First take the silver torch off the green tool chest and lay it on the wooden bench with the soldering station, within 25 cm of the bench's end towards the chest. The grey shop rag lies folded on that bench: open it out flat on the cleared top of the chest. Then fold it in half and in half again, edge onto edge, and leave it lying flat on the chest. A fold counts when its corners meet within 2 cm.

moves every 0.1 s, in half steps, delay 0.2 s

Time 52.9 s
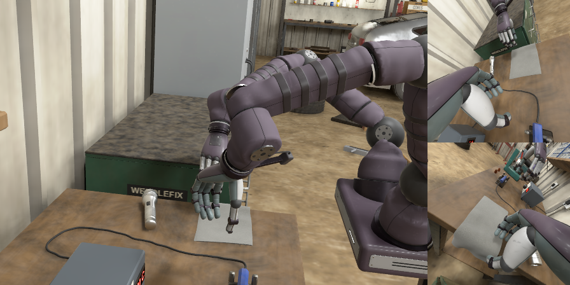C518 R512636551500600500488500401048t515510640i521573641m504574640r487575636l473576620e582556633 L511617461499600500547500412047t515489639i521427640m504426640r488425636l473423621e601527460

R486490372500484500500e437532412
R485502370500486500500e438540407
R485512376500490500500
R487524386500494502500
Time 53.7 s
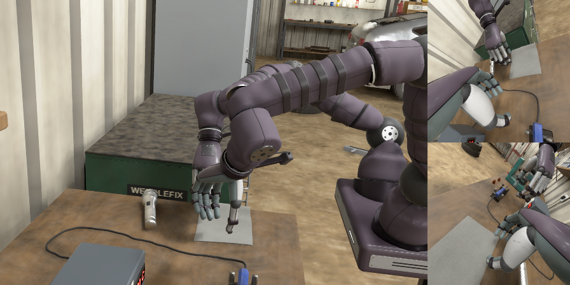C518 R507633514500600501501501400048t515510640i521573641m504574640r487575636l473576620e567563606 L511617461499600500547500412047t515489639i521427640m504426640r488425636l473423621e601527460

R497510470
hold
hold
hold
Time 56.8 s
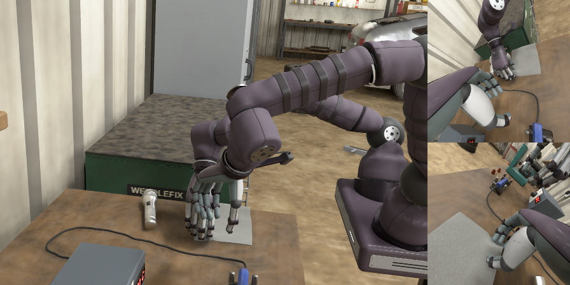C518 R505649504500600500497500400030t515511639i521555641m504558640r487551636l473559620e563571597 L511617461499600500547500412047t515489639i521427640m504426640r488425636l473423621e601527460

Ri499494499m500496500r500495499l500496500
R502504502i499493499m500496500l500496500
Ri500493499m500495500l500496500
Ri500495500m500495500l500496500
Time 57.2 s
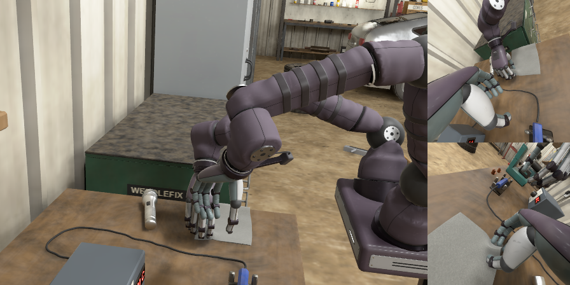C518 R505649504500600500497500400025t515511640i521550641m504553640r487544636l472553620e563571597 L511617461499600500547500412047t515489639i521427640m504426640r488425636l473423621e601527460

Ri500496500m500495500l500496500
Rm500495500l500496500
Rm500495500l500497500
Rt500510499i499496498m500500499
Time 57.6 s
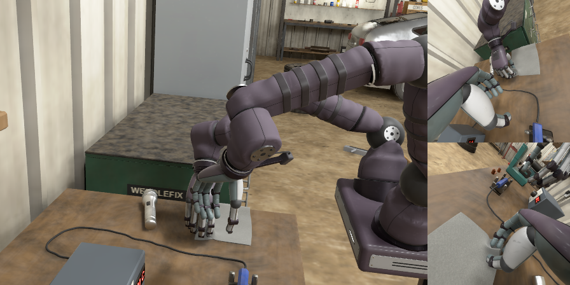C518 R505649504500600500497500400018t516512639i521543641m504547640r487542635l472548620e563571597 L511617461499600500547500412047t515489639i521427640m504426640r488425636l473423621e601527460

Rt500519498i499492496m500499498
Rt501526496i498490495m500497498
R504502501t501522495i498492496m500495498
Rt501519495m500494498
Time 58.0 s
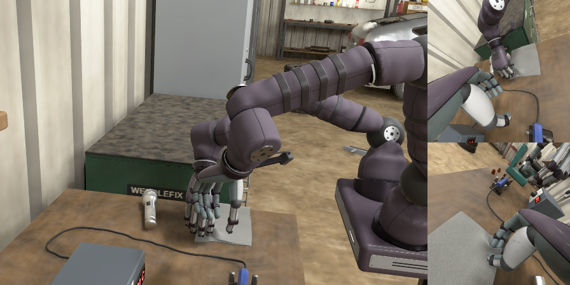C518 R505650504500600500497500400003t515522639i521538639m504543639r487542635l472545620e563571597 L511617461499600500547500412047t515489639i521427640m504426640r488425636l473423621e601527460

Rt501519495m500495499
hold
Rt502519495
R502502502t502520495
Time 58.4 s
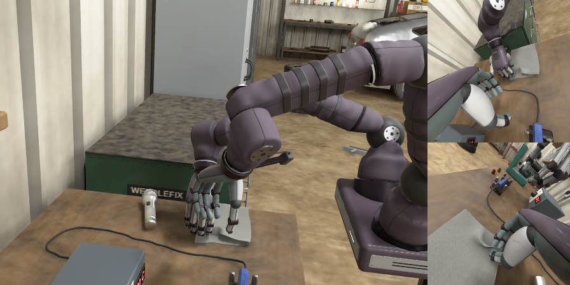C518 R505650504500600500497500400000t515524639i519539639m504539638r487542635l472545620e563571597 L511617461499600500547500412047t515489639i521427640m504426640r488425636l473423621e601527460

hold
hold
hold
hold
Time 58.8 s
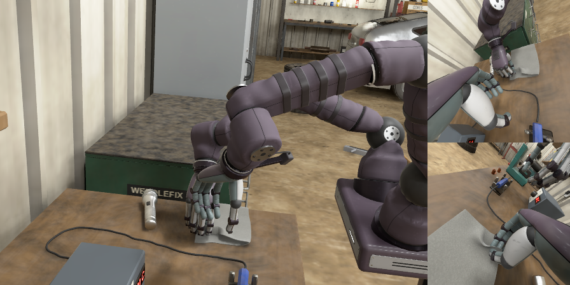C518 R505650504500600500497500400000t515525639i519539639m504539639r487542635l472545620e563571597 L511617461499600500547500412047t515489639i521427640m504426640r488425636l473423621e601527460

hold
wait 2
R515472511500506500500 L491508531500512500500
R530444522500514498500 L479520562500524500500
R545420537500524500500 L467532598500538498500
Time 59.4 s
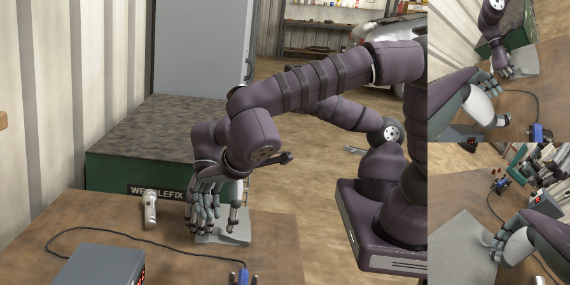C518 R505649505500600500496500400000t515525639i519539640m504539639r487542635l472545620e563570598 L511617462499600500546500411047t515489639i521427640m504426640r488425636l473423621e601527460

R558424549500532500500 L465538610500544500500
R568448557500538500500t502519495 L470544611500546500500
R575474559500542498500 L482548604500546500500
R574494557500542498500 L492548592500542500500
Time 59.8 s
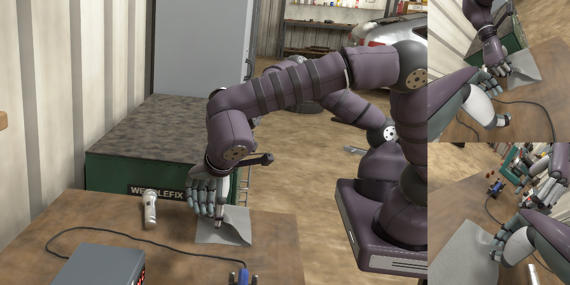C518 R512638510500600500483500402000t515526639i519540640m504539639r487542635l472545620e569558603 L506623477500600500527500404047t515489639i521427640m504426640r488425636l473423621e593530462

R567500553500538498500 L501546580500536500500
R557500545500532500500 L504540565500530500500
R545500537502524500500 L506530552500524502500
R530500524502514500500 L503518532500516502500
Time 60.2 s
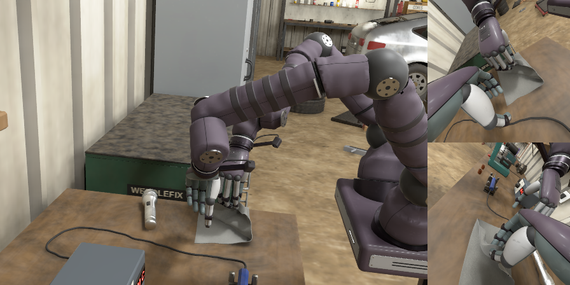C518 R525637520501600499458500409000t515526639i519541640m504539639r487542635l472545620e588536605 L504632493501600500501500400047t515489639i521427640m504426640r488425636l473423621e582536466

L503508516
R507500503500502500500
hold
hold
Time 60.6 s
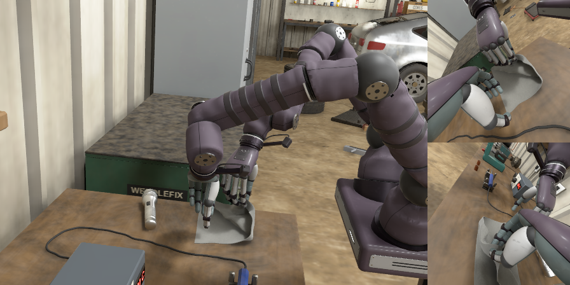C518 R529637523501600500452500412000t515526639i519541640m504539639r487542635l472545620e593532604 L504635497500600500494500400047t515489639i521427640m504426640r488425636l473423621e579537467

hold
hold
R500498502
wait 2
R502498502
hold
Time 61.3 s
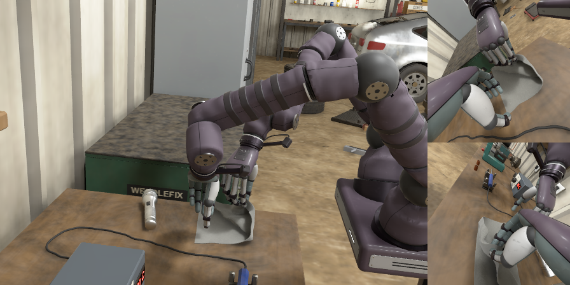C518 R528637523501600500452500412000t515526639i519541640m504540639r487542635l472545620e593532604 L505635497500600500494500400047t515489639i521427640m504426640r488425636l473423621e580537467

hold
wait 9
L499522523
L499544541500498500500
L499564549
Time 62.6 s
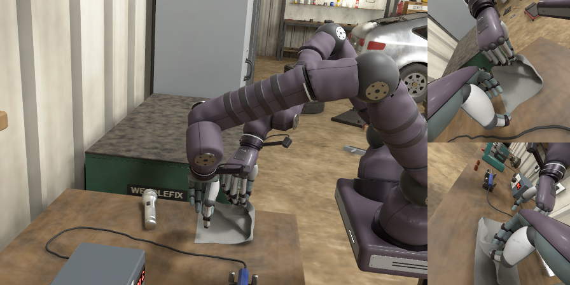C518 R528637523501600500452500412000t515527639i519541641m504540640r487542635l472545620e593532604 L505635497500600500494500400047t515489639i521427640m504426640r488425636l473423621e579537467

L500566539500498500500
L501558524
L503546512
L501528506
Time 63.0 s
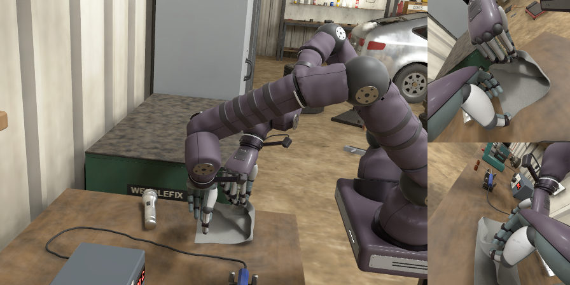C518 R528637523501600500452500412000t515527639i519541641m504540640r487542635l472545620e593532604 L504644503500600500495500400047t515489639i521427640m504426640r488425636l473423621e575540469

L500512502
hold
Rt501518495
Li500500501
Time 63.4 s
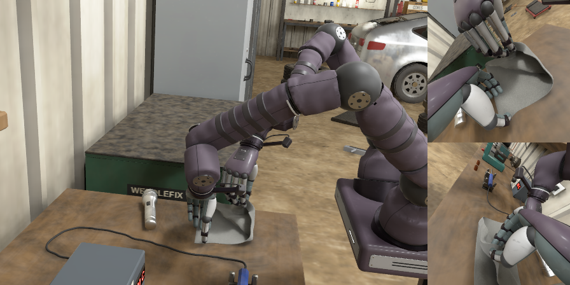C518 R529637523501600500452500412000t516527639i519541641m504540640r487542635l472545620e593532604 L504650505500600500496500400047t515489639i521427640m504427640r488425636l473423621e573542469

Lt499501501
Li500499501
Lt499496500i500504500m500504500r500505500l500505500
Li500505500m500505500
Lt500496500i500505500m500505500r500505500l500505500
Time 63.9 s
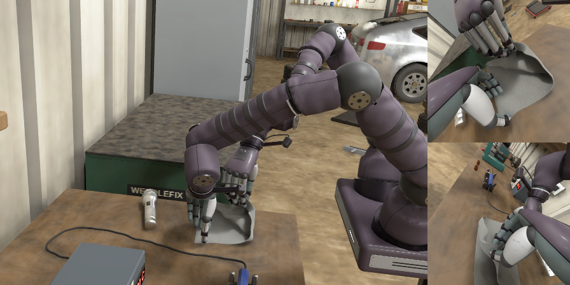C518 R529637523501600500452500412000t516527639i519542641m504540640r487542635l472545620e593532604 L504650505500600500496500400047t515490640i521427641m504427640r488426636l473424621e573542469

Lt500496500i500505500m500505500r500505500l500505500
Lt500496500i500505500m500505500r500505500l500505500
Lt500496500i500505500m500505500r500505500l500505500
Lt500495500i500506500m500505500r500505500l500505500
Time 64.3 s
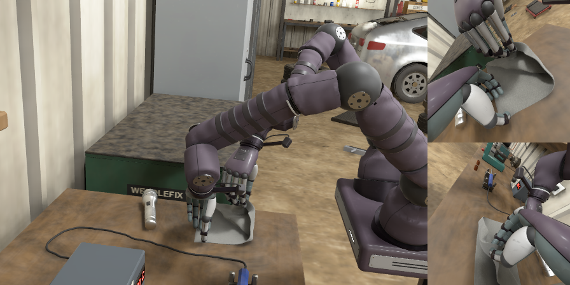C518 R528637523501600500452500412000t516527639i519542641m504540640r487542635l472545620e593532604 L504650505500600500496500400038t515486640i521432641m504434640r488433636l473431621e573543469

Lt500495500i500506500m500505500r500505500l500505500
Lt500495500i500506500m500505500r500505500l500505500
Lt500495500i500506500m500505500r500505500l500505500
Lt500495500i500506500m500505500r500505500l500505500
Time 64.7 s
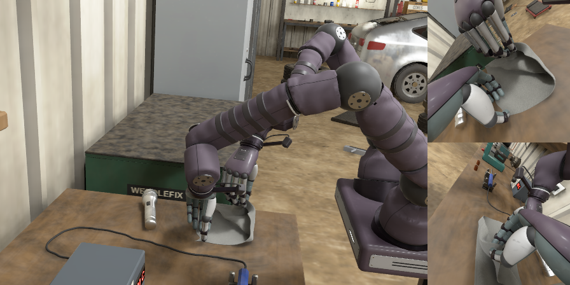C518 R529637523501600500452500412000t516527639i519542641m504540640r487542635l472545620e593532604 L504650505500600500496500400029t515482640i521437641m504439640r488439636l473437621e573543469

Lt500494500i500507499m500505500r500505500l500505500
Lt500494500i499507499m500505500r500505500l500505500
Lt500494499i499507499m500505500r500505500l500505500
Lt500493500i500505500m500505500r500505500l500505500
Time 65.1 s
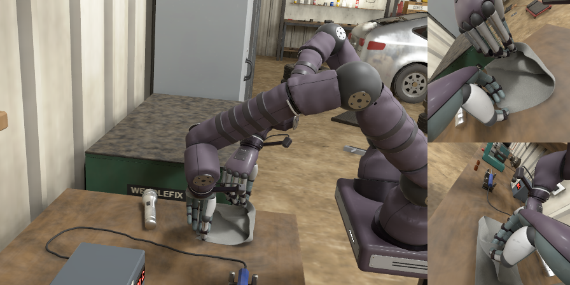C518 R529637523501600500452500412000t516527639i519542641m504540640r487542635l472545620e593532604 L504649505500600500496500400019t515478640i522443641m504446641r488445636l473443621e573542469

Li500505500m500505500r500505500l500505500
L504502501t501494500i500505500m500505500r500505500l500505500
Lt501493500i500506500m500505500r500505500l500506500
Lt501492500i500506500m500505500r500504500
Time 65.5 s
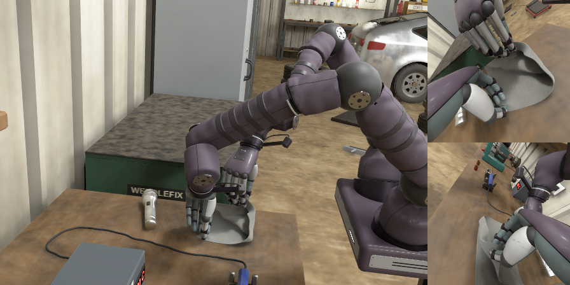C518 R528637523501600500452500412000t516527639i519542641m504540640r487542635l472545620e593532604 L504649505500600500496500400006t514473640i521450641m504452641r487452636l473450621e573542469

Lt500497499i500507499
Lt501488497i499506497m500504498
Lt502479494i498510495m500507496
L504502499t502472491i498512494m500508496
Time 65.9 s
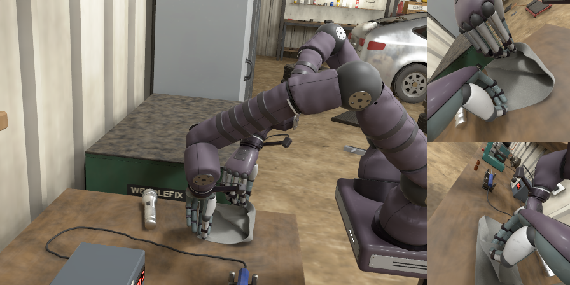C518 R529637523501600500452500412000t516527639i519542641m504540640r487542635l472545620e593532604 L504649505500600500496500400001t515471641i522454642m504456642r487457636l473455621e573542469

Lt502474491i498512494
hold
hold
Lm502507496
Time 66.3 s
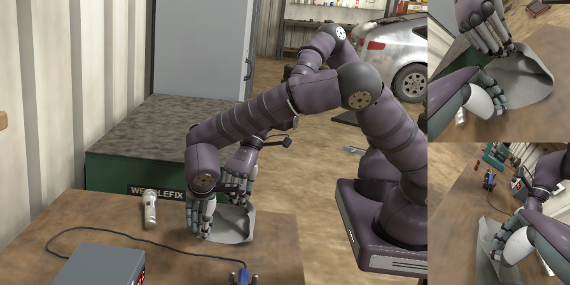C518 R528637523501600500452500412000t516527639i519542641m504540640r487542635l472545620e593532604 L504649505500600500496500400000t515469640i522455641m503457641r487457636l473456621e573542469

hold
hold
hold
R503486503 L504478501500494500500
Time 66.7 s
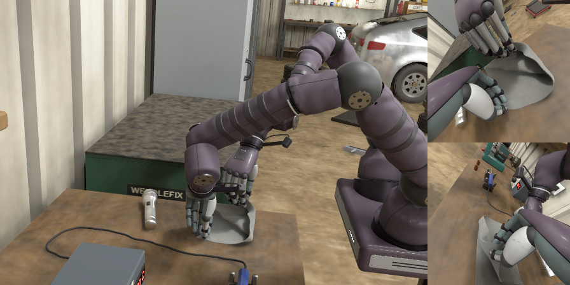C518 R528637523501600500452500412000t516527639i519542641m504540640r487542635l472545620e593532604 L504649505500600500496500400000t515468640i522455641m504457641r487457636l473456621e573542469

R502472508500502502500 L508452498500488500500
R503454516500504502500 L511422495500478500500
R507446521500508502500 L515406493500470500500
R508444525500510500500 L519404492500464500500
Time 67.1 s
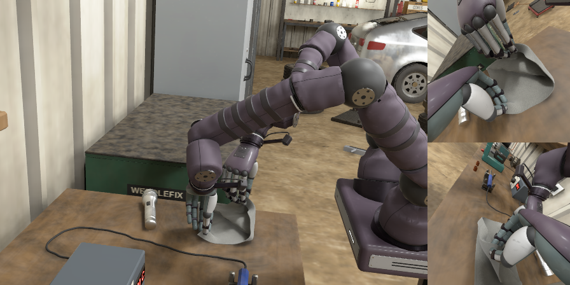C518 R528634524500600500451500413000t516527639i519542641m504540640r487542635l472545620e594531604 L504645505500600500500500400000t515468640i522455641m504457641r487457636l473456621e575541469

R506450525500512500500 L517414494500466500500
R504466518 L513442495500476500500
L508470498
hold
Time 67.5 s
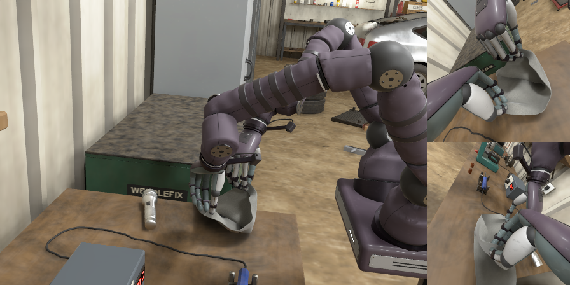C518 R529625528500600500446500416000t516527639i519542641m504540640r487542635l472545620e600528608 L507630503500600500519500402000t515468640i522455641m504457641r487457636l473456621e586532469

hold
hold
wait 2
R502498502
hold
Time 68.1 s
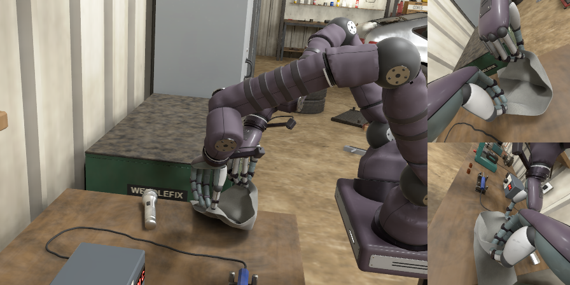C518 R529624528500600500446500416000t516527639i519542641m504540640r487542635l472545620e601527608 L507628503500600500522500402000t515468640i522455641m504457641r487457636l473456621e589530468

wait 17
R511476522498510502500 L516472497502490500500
R520452543497522503500 L529446491502482502500
R529428565495532505500 L544418488505472503500
R533418575495536503500 L552408486505468503500
R530414579495538503500 L552404486507466503500
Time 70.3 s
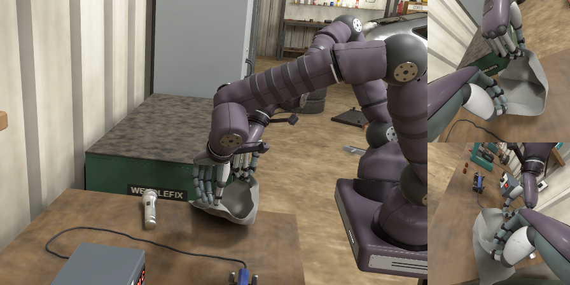C518 R531618533498600499438498422000t516527639i519542641m504540640r487542635l472545620e611523610 L511621502499600501530501405000t515468640i522455641m504457641r487457636l473456621e597526468

R529414582497538503500 L549404491507468503500
R526420587498536502500 L547408508507472503500
R521426592498534502500 L541414530505476503500
R514432597498532502500 L535420556502482502500
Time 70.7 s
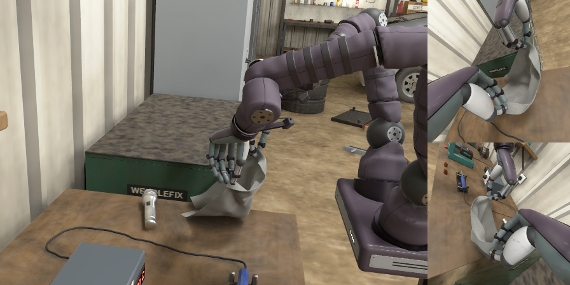C518 R536606545496600497424495435000t516527639i519542641m504540640r487542635l472545620e625519613 L518607500497600505546505411000t515468640i522455641m504457641r487457636l473456621e610521466

R510434600498532502500 L528426572502486502500
R509436603500530502500 L526428580502488502500
R509436603500530502500 L527428582502488502500
R509436603500530502500 L527428582502490502500
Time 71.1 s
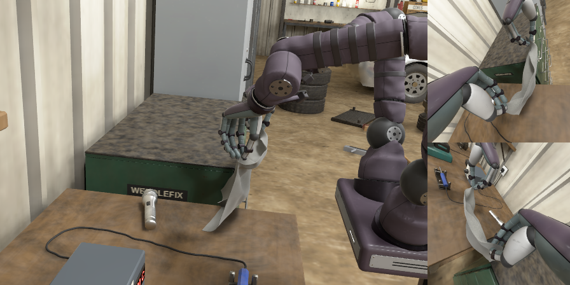C518 R538594562494600496413493451000t516527639i519542641m503540640r487542635l472545620e642517617 L523594509496600506555508417000t515468640i522455641m504457641r487457636l473456621e623519466

R509438603498530502500 L525430585503490503500
R509442605500530502500 L526442588503488503500
R510448606500528500500 L525456595502488502500
R512464610500524500500 L525474601500486502500
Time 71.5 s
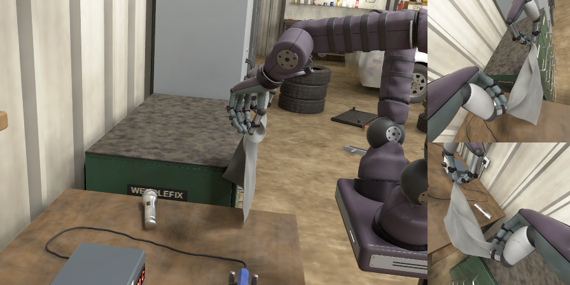C518 R539584579492600497406491468000t516527639i519542641m503540640r487542635l472545620e654518618 L528582523494600507560509421000t515468640i522455641m504457641r487457636l473456621e629518466

R515480613500520500500 L524490605500486500500
R516494617500518500500 L522498608500486500500
R516500617502516500500 L524502609500486500500
R516504617502516500500 L523502610500486502500
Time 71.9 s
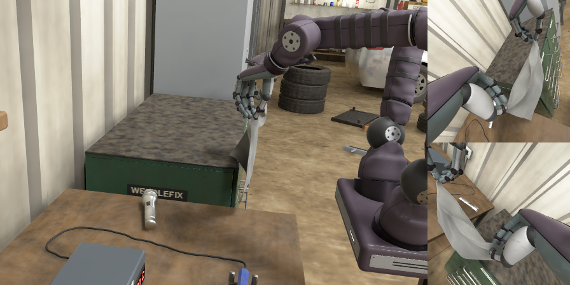C518 R541578598491600497402491481000t516527639i519542641m503540640r487542635l472545620e661519618 L531578540493600507567510426000t515468640i522455641m504457641r487457636l473456621e629517468

R518504617502514500500 L523504610502486502500
R517504613500514500500 L521504604502486502500
R516502607500514500500 L522504598502488502500
R513504593500512500500 L519502586500488502500
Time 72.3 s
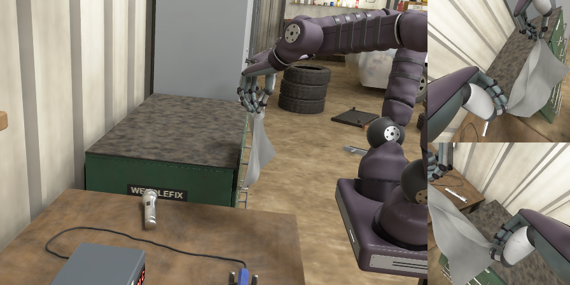C518 R544579618491600499401491490000t516527639i519542641m503540640r487542635l472545620e666520618 L535578559493600506572510432000t515468640i522455641m504457641r487457636l473456621e623517471

R512502579502512500500 L516502572500490500500
R509500551 L510500547
hold
L503498503502498502500
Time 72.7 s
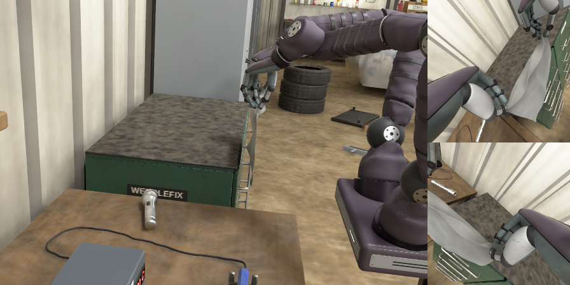C518 R546579634491600499400491498000t516527639i519542641m503540640r487542635l472545620e666521619 L538579573492600506577510437000t515468640i522455641m504457641r487457636l473456621e616517476

hold
hold
hold
hold
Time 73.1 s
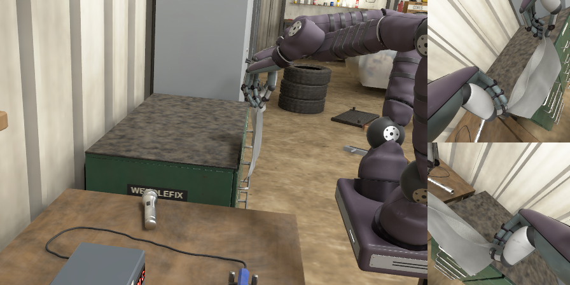C518 R546579636491600499400491498000t516527639i519542641m503540640r487542635l472545620e666521619 L538579575492599506577510438000t515468640i522455641m504457641r487457636l473456621e614517477

hold
R501498496 L501500496
L501500494
R501500496
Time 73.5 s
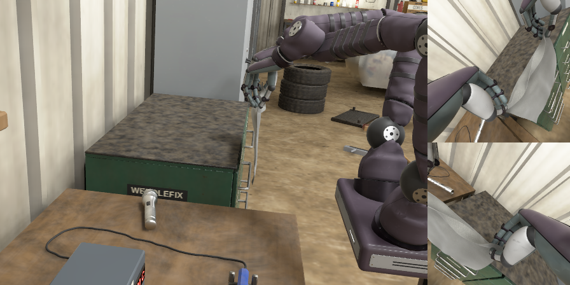C518 R546579636491600500400491498000t516527639i519542641m503540640r487542635l472545620e666521619 L538579575492599507577511438000t515468640i522455641m504457641r487457636l473456621e614517477

hold
hold
R502498498
hold
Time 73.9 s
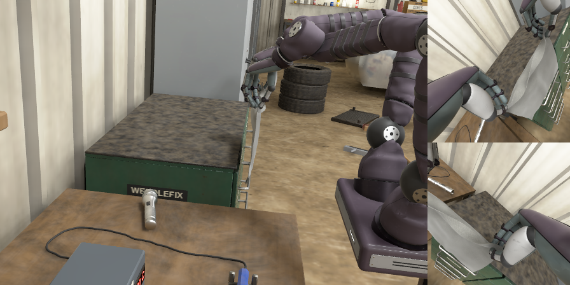C518 R546580636491600500400491498000t516527639i519542641m503540640r487542635l472545620e666521619 L538579574492599507577511438000t515467640i522455641m504457641r487457636l473456621e615517476

hold
hold
hold
hold
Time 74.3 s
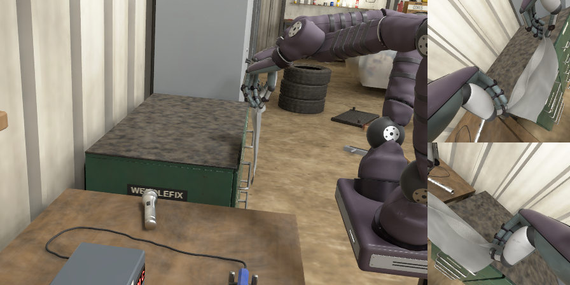C518 R546580636491600500400491498000t516527639i519542641m503540640r487542635l472545620e666521619 L538579574492599507577511438000t515467640i522455641m504457641r487457636l473456621e615517476

hold
hold
hold
hold
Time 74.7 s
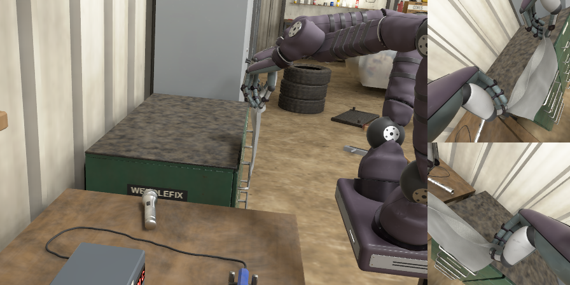C518 R546580636491600500400491498000t516527639i519542641m503540640r487542635l472545620e666521619 L538579574492599507577511438000t515467640i522455641m504457641r487457636l473456621e615517476

hold
hold
hold
hold
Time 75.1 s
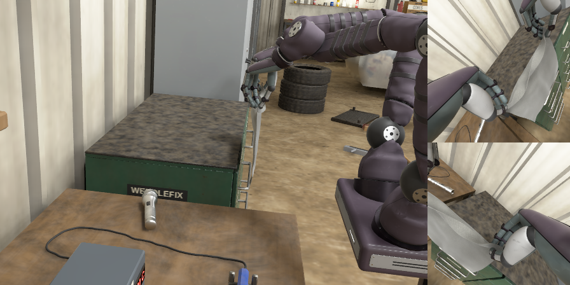C518 R546580636491600500400491498000t516527639i519542641m503540640r487542635l472545620e666521619 L538579574492599507577511438000t515467640i522455641m504457641r487457636l473456621e615517476

hold
hold
hold
hold
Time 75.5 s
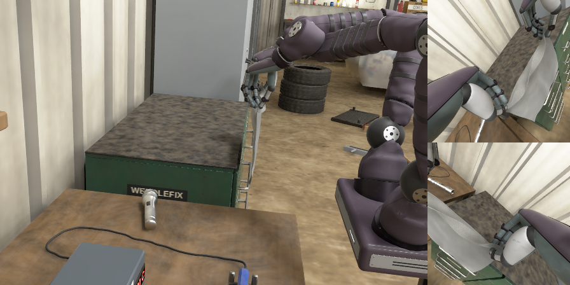C518 R546580636491600500400491498000t516527639i519542641m503540640r487542635l472545620e666521619 L538579574492599507577511438000t515467640i522455641m504457641r487457636l473456621e615517476

hold
hold
hold
hold
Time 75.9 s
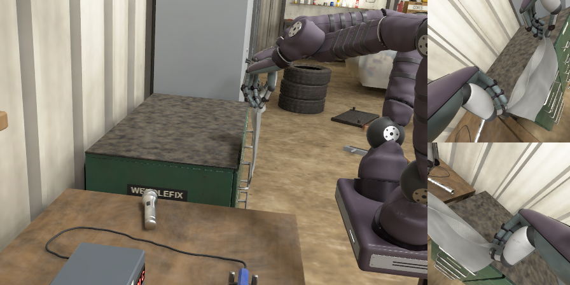C518 R546580636491600500400491498000t516527639i519542641m503540640r487542635l472545620e666521619 L538579574492599507577511438000t515467640i522455641m504457641r487457636l473456621e615517476

R480518500 L480518500500500498500
R455538502500502502500 L455540502498498498500
R427562504 L427566502
R413572505 L413580503498496498500
R407576504500502502500 L407584504500496498500
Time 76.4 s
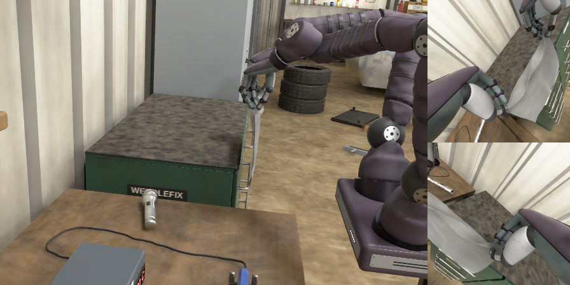C518 R542583636491600500400491499000t516527639i519542641m503540640r487542635l472545620e660519620 L534583575492600506578510438000t515467640i522455641m504457641r487457636l473456621e609518479

R407578504 L407584504500496498500
R407578504500504502500 L406582503500496498500
R405578505 L404580503500496500500
R402572503501504504500 L398572504500496500500
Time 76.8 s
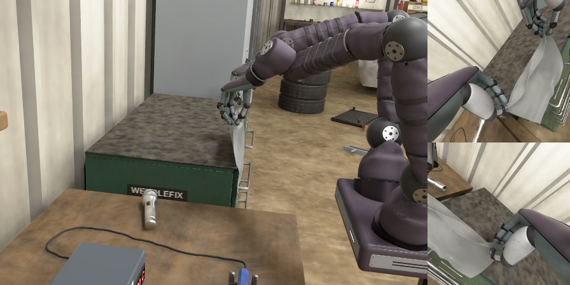C518 R528595637491600500400491500000t516527639i519542641m503540640r487542635l472545620e646519621 L520596576494600505579508439000t515467640i522455641m504457641r487457636l473456621e598521483

R398566502501504504500 L392566504500494498500
R394560503501504504500 L388558503500494498500
R392556502501506504500 L386554503498494498500
R390552502 L384550503498494498500
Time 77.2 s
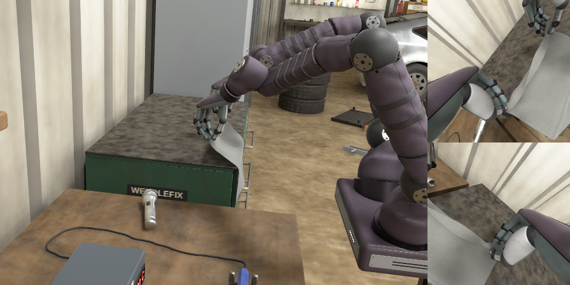C518 R511608638490600500400490502000t516527639i519542641m503540640r487542635l472545620e627522623 L503609577495600504580506441000t515467640i522455641m504457641r487457636l473456621e584528490

R390548502501506504500 L384546503498494498500e416582537
R394540503 L388540503498492498500e422586536
R400532502501506504500 L396532503
R410522502 L408524502500494498500
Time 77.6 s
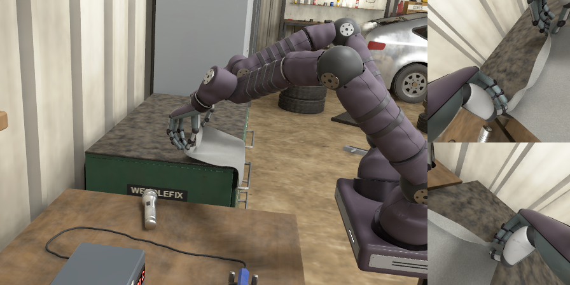C518 R489619639489599500401489505000t516527639i519542641m503540640r487542635l472545620e603531623 L481619578497600502583503444000t515467640i522455641m504457641r487457636l473456621e567544498

R422514501501504504500 L420516501500494498500
R436510500 L434514498
R451508501500504502500 L449510499498496500500
R469504501 L469506499
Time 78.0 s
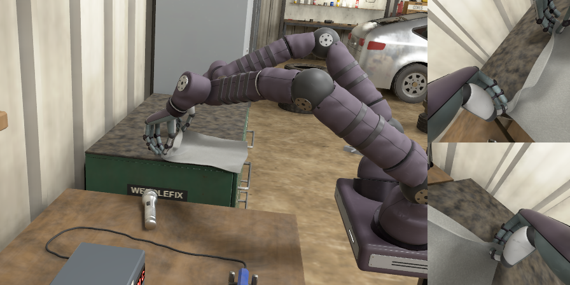C518 R474623640488599500401488507000t516527639i519542641m503540640r487542635l472545620e591539622 L465623579499600501585501447000t515467640i522455641m504457641r487457636l473456621e558557505

hold
R498498498502500502500
hold
hold
